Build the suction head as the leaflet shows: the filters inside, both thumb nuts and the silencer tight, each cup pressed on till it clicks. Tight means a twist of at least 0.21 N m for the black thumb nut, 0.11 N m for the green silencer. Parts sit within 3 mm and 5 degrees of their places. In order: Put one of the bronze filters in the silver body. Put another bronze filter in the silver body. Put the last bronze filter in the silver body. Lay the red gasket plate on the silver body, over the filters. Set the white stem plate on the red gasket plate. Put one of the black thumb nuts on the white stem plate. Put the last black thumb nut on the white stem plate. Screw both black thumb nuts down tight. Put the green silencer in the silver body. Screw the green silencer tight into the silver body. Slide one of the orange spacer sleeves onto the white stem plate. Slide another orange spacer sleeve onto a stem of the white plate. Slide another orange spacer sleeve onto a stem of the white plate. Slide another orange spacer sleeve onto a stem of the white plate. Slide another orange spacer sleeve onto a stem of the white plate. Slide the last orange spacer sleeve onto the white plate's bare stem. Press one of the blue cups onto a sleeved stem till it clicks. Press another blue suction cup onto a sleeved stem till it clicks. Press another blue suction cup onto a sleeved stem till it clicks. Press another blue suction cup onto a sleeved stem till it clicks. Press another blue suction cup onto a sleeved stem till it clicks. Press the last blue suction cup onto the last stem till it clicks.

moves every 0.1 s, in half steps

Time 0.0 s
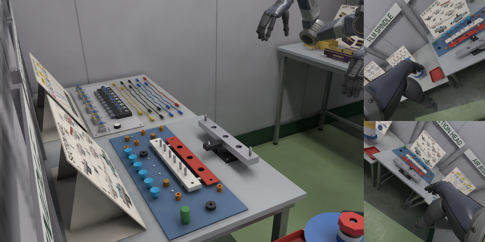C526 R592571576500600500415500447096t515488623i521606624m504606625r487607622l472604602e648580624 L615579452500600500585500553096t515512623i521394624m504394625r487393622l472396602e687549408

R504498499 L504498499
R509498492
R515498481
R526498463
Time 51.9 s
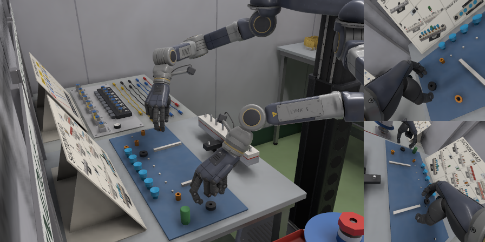C526 R480631508501600500478500402054t515512624i524581626m506581626r490540566l479539559e514587605 L515643426500600501590500543054t515488625i524419626m507419625r490460566l478461560e614574415

R452524468500468502500
R452524469500470500500
R455524471500472500500
R461524476500476502500
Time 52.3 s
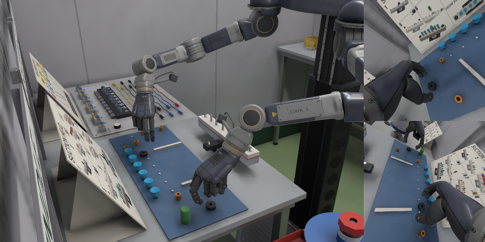C526 R469637501501600500501500400054t515512624i524581626m506581626r490540566l479539559e511586589 L515643426500600500590500543054t515488625i524419626m507419625r490460566l478461560e614575415

R468522481498478502500
R475520486498482502500
R484518490500486502500
R493514495500490502500
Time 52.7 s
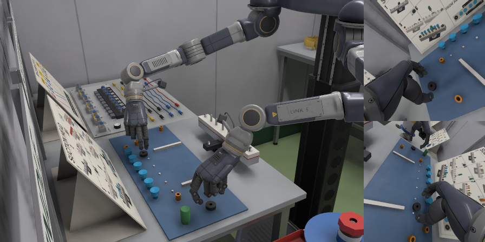C526 R463642497501600500515500401054t515512624i524581626m506581626r490540566l479539559e510585576 L515643426500600500590500543054t515488625i524419626m507419625r490460566l478461560e614575415

R498510498500494500500
hold
hold
hold
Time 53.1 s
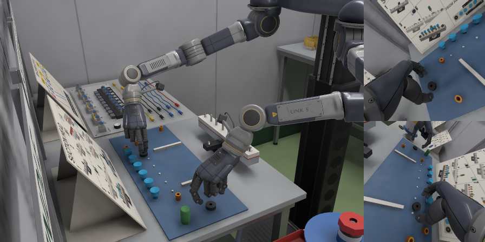C526 R462643497501600500518500402054t515512624i524581626m506581626r490540566l479539559e510585573 L515643426500600501590500543054t515488625i524419626m507419625r490460566l478461560e614575415

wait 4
R503498504
hold
hold
hold
L502510502t500495500i500505500m500505500
L502524502
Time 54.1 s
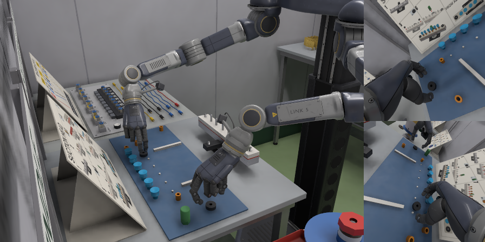C526 R462643497501600500518500402054t515512624i524581626m506581626r490540566l479539559e510585574 L515644426500600500590500543052t515487625i524420626m507420625r490460566l478461560e614575415

L503532504t500495500i500505500e492512503
L501532504t500495499m500502499l501500499e491516506
L500524502t499499500m500501500e493516505
L502516502
